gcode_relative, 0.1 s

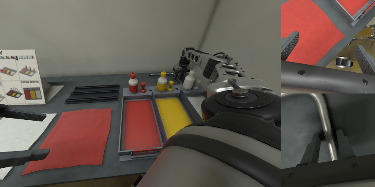R 356 -738 836, 13 -11 -98, -64 -77 0, 33. L 354 31 1009, -5 -58 -81, -100 9 0, 109. Base. Head -45 40. Camera 100 -60 1230, 54 -54 -64, -71 -71 0

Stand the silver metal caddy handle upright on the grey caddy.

T1 G91 G1 X-0.7 Y0.2 Z-0.9
T2 G91 G1 X0.0 Y0.0 Z0.0 A0.0 B0.0 C0.0 S110.0
